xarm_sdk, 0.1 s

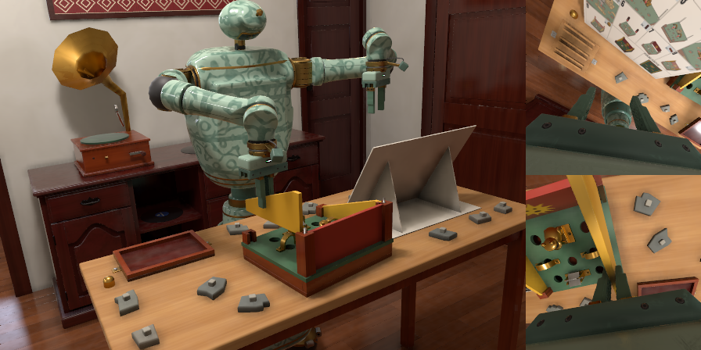R 604 -233 186, 0 -1 -100, 11 -99 1, 9. L 390 322 323, 0 0 -100, 37 -93 0, 62. Base. Camera 1493 -716 555, -84 46 -29, 49 87 -6
right.set_servo_cartesian([603.8, -232.9, 185.7, 179.5, -0.2, 6.3])
right.set_gripper_position(72)
left.set_servo_cartesian([390.4, 322.0, 322.8, -180.0, 0.1, 22.0])
left.set_gripper_position(480)
base.move(0.0, 0.0, 0.0)

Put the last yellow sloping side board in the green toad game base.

right.set_servo_cartesian([603.2, -232.5, 172.6, 179.5, -0.3, 6.3])
right.set_gripper_position(0)
left.set_servo_cartesian([390.3, 322.1, 322.8, -180.0, 0.1, 22.0])
base.move(-0.1, -0.2, 0.0)
